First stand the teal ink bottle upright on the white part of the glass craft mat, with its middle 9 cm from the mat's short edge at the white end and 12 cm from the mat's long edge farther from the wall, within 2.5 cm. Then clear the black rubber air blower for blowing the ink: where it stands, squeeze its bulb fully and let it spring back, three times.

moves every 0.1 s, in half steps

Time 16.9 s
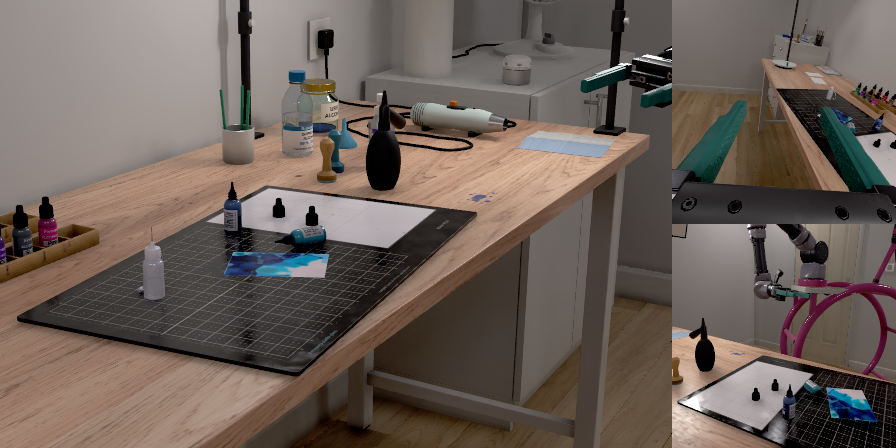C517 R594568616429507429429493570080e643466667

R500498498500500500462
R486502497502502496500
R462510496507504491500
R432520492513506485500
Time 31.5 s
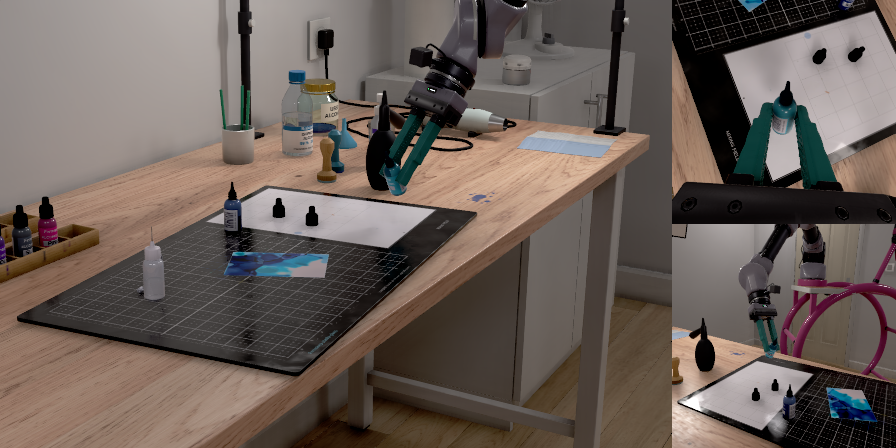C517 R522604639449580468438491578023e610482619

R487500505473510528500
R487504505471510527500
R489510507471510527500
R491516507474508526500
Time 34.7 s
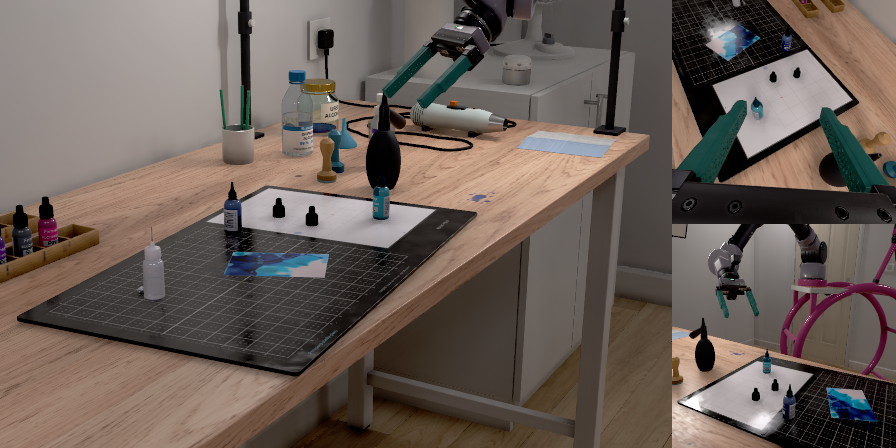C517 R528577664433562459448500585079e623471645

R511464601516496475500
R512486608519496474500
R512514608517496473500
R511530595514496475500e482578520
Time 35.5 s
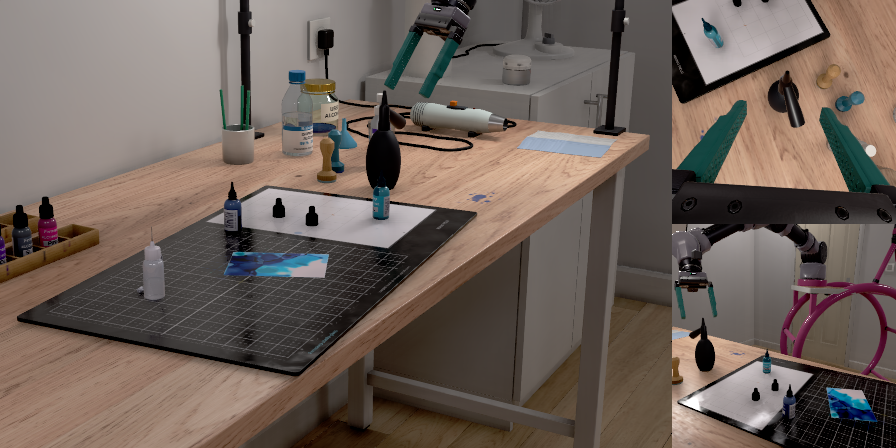C517 R531582695454583468444501583079e620488651

hold
hold
R497516494
R491540489
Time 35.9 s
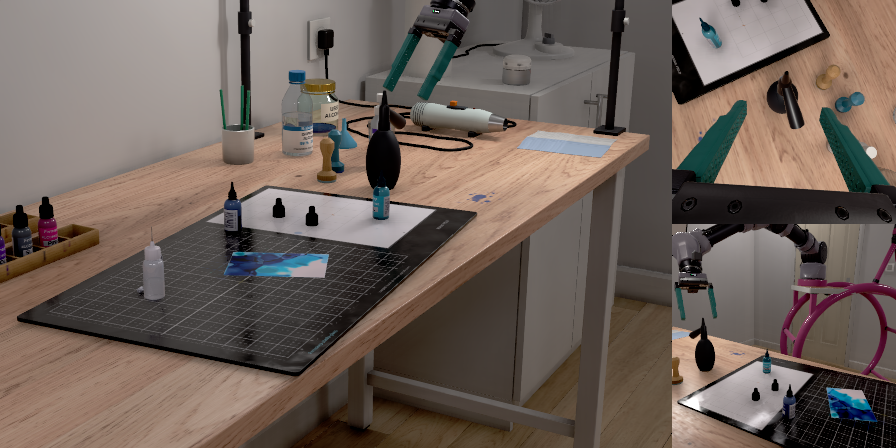C517 R530584695454583468444500583079e620489651

R483566484
R479578484502498500500
R480580482
R479568484
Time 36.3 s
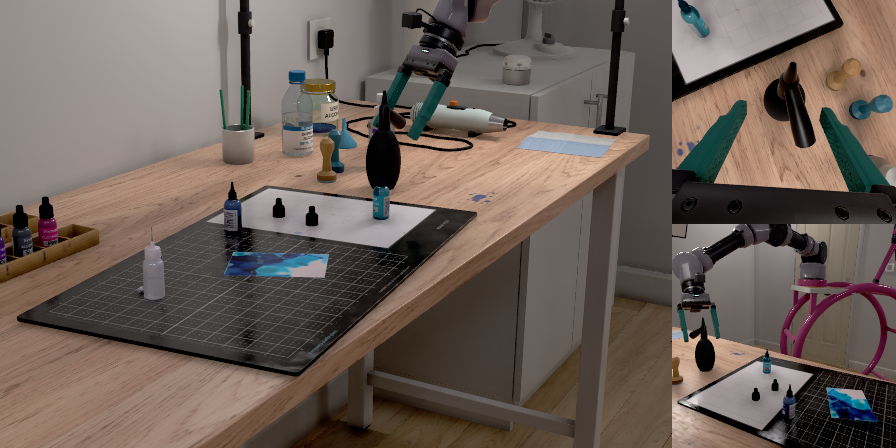C517 R526600692454583468443500582079e618502651

R481554484
R483546486
R483536486
R485530489
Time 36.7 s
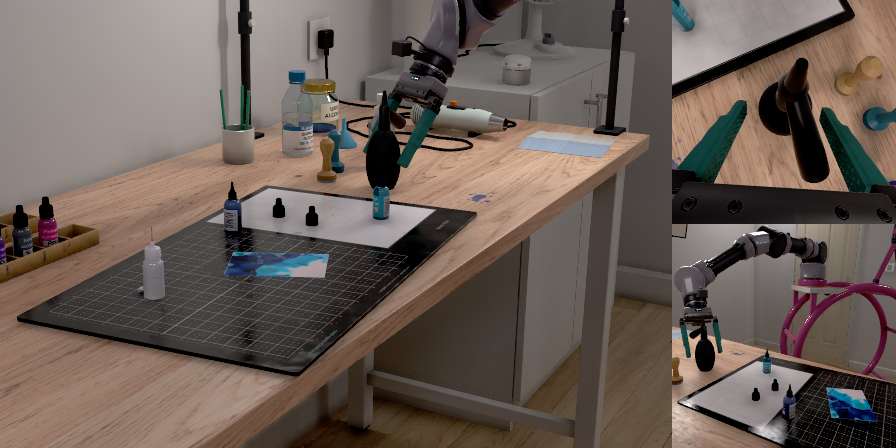C517 R522609689454583468443500582079e617514652

R491516491
hold
hold
R502498498500500500473
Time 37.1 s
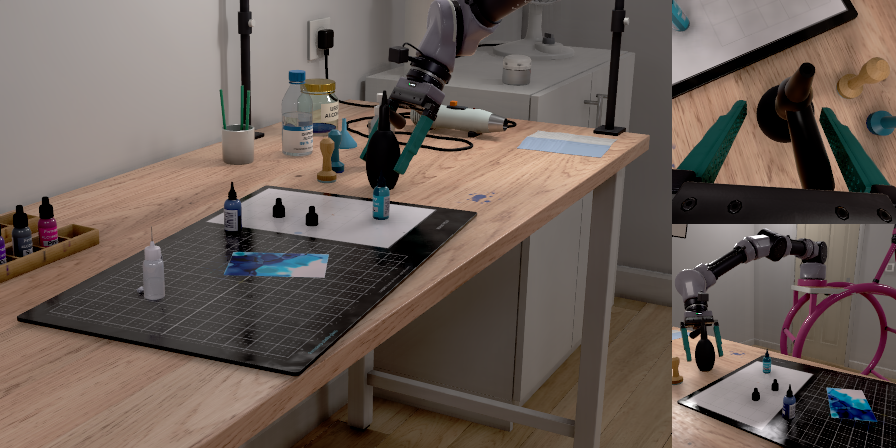C517 R521611688454583468443500582079e617517652

hold
hold
hold
hold
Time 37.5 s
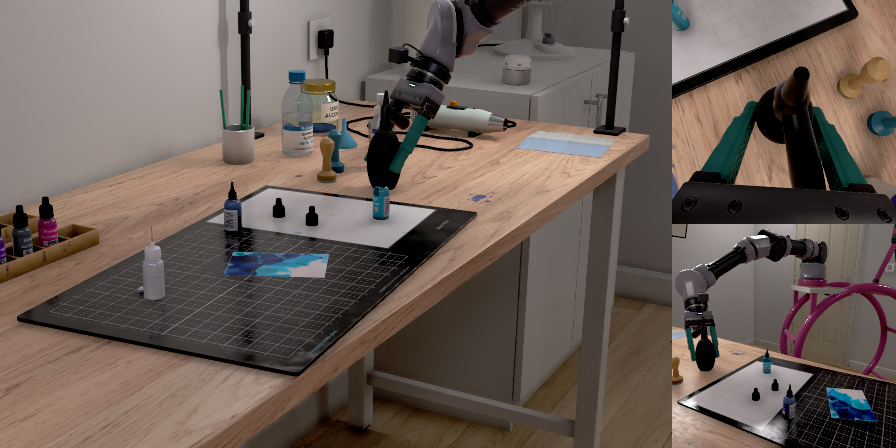C517 R521612688454583468443500582056e617517652

hold
hold
R502496498500508500500
R504496498500518500500
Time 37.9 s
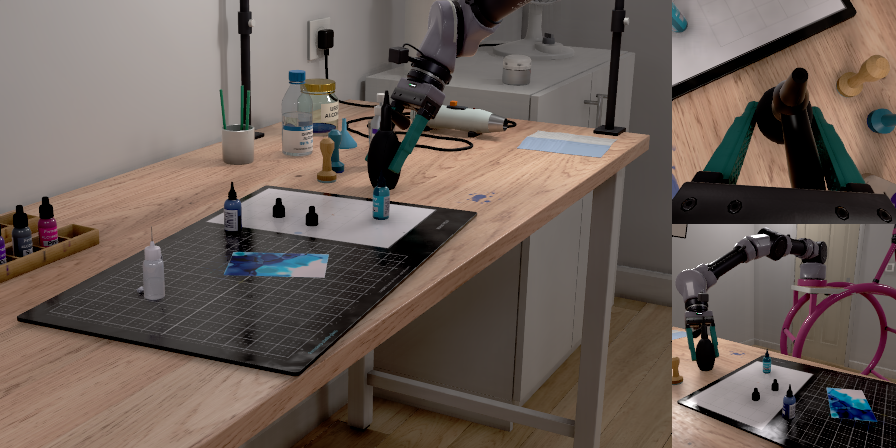C517 R521612688454583469445500583053e617516651

R508496497500526502500
R510496497500530502500
R510496497500528500500
R506496497500520498514e490470475
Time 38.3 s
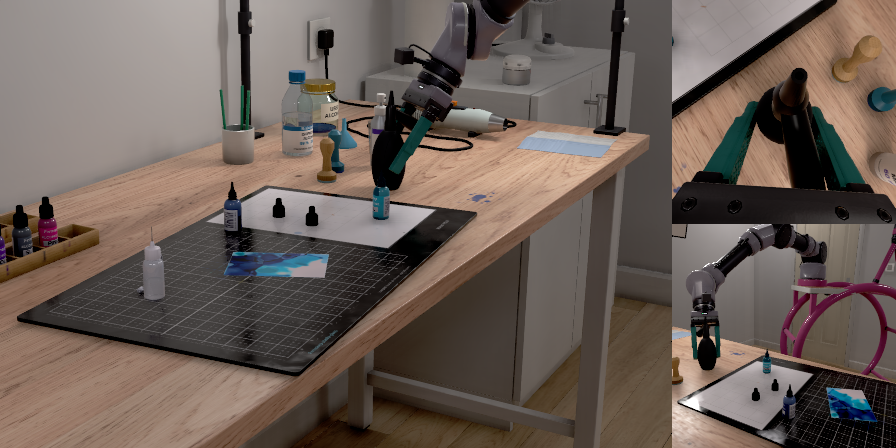C517 R523612688448583479463500593053e615505647

R504496496500512500500
R502496498500504500500
hold
hold
